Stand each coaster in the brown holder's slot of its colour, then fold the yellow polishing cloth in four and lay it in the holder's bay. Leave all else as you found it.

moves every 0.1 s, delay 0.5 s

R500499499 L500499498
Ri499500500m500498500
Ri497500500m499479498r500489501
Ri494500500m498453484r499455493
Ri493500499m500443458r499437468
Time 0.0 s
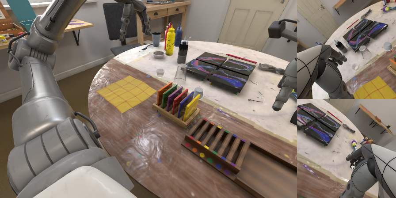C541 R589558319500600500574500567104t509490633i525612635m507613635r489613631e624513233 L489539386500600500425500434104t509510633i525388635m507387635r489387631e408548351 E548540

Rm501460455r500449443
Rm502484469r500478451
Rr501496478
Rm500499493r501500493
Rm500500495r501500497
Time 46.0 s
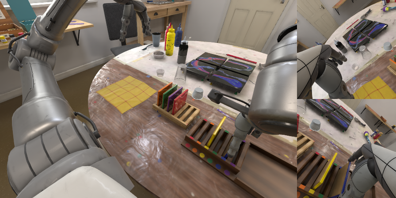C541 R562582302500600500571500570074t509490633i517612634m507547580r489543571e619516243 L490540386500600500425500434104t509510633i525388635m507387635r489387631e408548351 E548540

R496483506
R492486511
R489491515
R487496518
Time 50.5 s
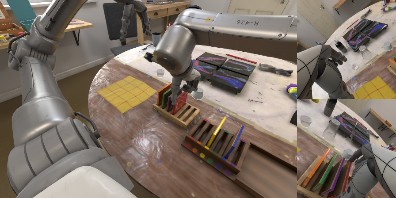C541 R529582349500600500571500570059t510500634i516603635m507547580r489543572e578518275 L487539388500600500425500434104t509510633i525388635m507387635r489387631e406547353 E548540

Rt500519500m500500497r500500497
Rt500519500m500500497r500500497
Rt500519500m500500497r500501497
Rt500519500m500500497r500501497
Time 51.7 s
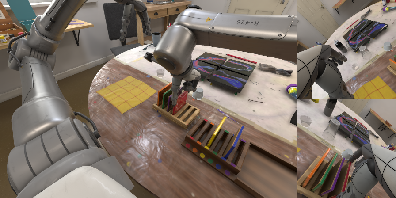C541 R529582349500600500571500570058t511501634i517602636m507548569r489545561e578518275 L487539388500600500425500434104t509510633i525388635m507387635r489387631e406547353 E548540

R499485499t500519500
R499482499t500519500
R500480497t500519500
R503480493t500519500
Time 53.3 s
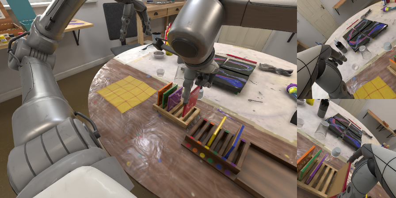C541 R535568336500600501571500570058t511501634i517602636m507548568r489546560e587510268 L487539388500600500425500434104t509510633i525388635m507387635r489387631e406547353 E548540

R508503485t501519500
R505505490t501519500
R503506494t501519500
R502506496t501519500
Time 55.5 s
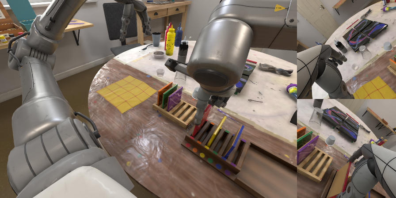C541 R541574321500600500571500570058t511501634i517602636m507548568r489546560e598511261 L487539388500600500425500434104t509510633i525388635m507387635r489387631e405547353 E548540

R500505499t502519500
R500504498t502519501
R500504498t502519501
R500503499t502519500
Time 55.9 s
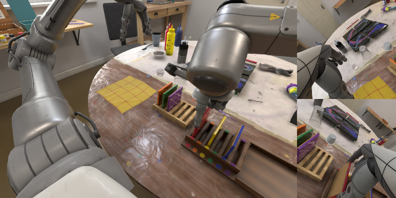C541 R541577321500600500571500570058t511501634i517602636m507548568r489546560e598512261 L487539388500600500425500434104t509510633i525388635m507387635r489387631e405547353 E548540

R500502499t502519500
R500502499t502519500
R499502498t502519500
R499502498t502519500
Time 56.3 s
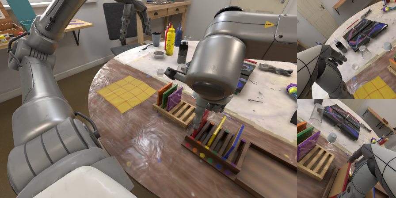C541 R541579321500600500571500570058t511501634i517602636m507548568r489546560e598513262 L487539388500600500425500434104t509510633i525388635m507387635r489387631e405547353 E548540

R500502499t502519500
R500499499t502519500i500482501
Rt502519501
Rt502519501
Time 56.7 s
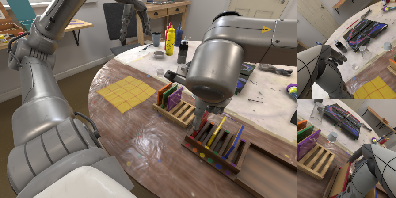C541 R541581321500600500571500570058t511501634i517602636m507548568r489546560e598514262 L487539388500600500425500434104t509510633i525388635m507387635r489387631e405547353 E548540

Rt502519500
Rt502519500i500483501
Rt502519500
Rt501517500i500484501
Rt500508501i500493501
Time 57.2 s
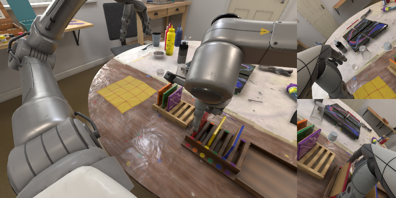C541 R544582319500600500571500570058t511501634i516602636m507548568r489546560e601515261 L490539386500600500425500434104t509510633i525388635m507387635r489387631e408547351 E548540

Rt500499500i501500500
Ri500501500
hold
Rt500499500i500501500
Rt500498500i500501500
Rt499494500i500505500m500499502r500499502
Rt499492499i500507499m500499506r500499505
Rt499493499m500498508r500499506
Rm500499508r500499506
Ri500502499m500500506r500499505
Rr500499504
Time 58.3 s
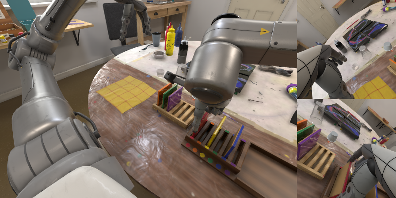C541 R541582321500600500571500570062t510498634i516605635m507548568r489546560e598515263 L487539388500600500425500434104t509510633i525388635m507387635r489387631e405547353 E548540

Rr500499503
Ri500504499
Rm500500501
Ri500504499
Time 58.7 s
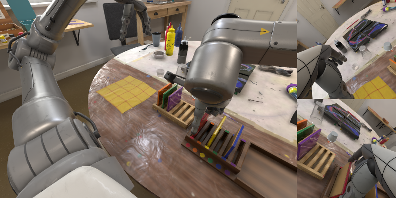C541 R541582321500600500571500570073t509490633i516610635m507546576r489545567e598515263 L487539388500600500425500434104t509510633i525388635m507387635r489387631e405547353 E548540

Ri500501500
hold
hold
R500497499
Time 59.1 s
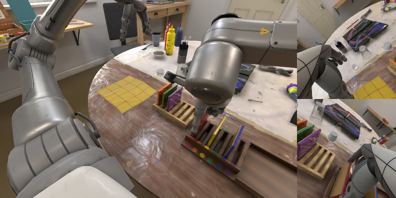C541 R541582321500600500571500570073t509489633i516610635m507547580r489543571e598515263 L487539388500600500425500434104t509510633i525388635m507387635r489387631e405547353 E548540

R500495498
R501491498
R501488498
R500484499
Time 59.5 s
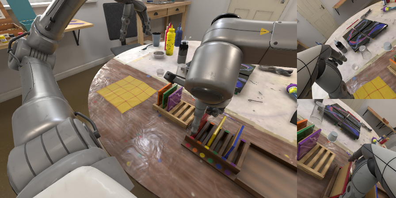C541 R541582321500600500571500570074t509489633i516612634m507547580r489543571e598515263 L487539388500600500425500434104t509510633i525388635m507387635r489387631e405547353 E548540

R499481501
R498480504
R497481507
R494487512
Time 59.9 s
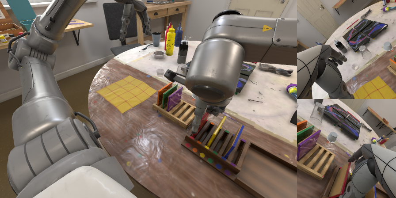C541 R541580321500600500571500570074t509489633i516611635m507547580r489543571e598514262 L487539388500600500425500434104t509510633i525388635m507387635r489387631e405547353 E548540

R491493517
R488498520
R488499520
R488499520
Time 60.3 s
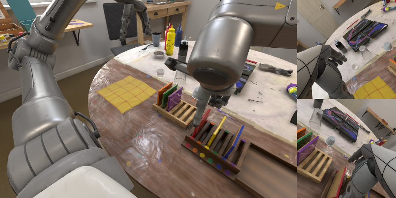C541 R543573320500600500571500570074t509489633i516611635m507547580r489543571e600510259 L490539386500600500425500434104t509510633i525388635m507387635r489387631e408547351 E548540

R489498519
R489499519
R489500519
R488501520
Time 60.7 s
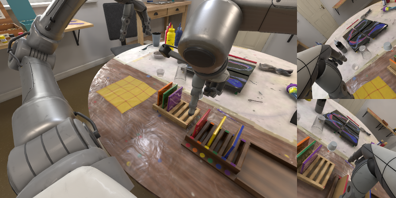C541 R540570327500600499571500570074t509489633i516611635m507547580r489543571e595509263 L490539386500600500425500434104t509510633i525388635m507387635r489387631e408547351 E548540

R487500520
R488500520
R489501519
R491507516
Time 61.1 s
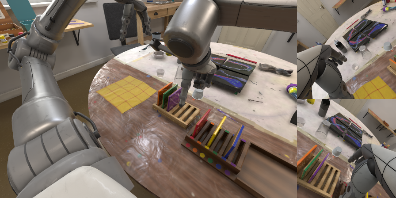C541 R532569338500600499571500570074t509489633i516611635m507547580r489543571e584510269 L487539388500600500425500434104t509510633i525388635m507387635r489387631e406547353 E548540

R493513513
R496516507
R498515502
R500513499
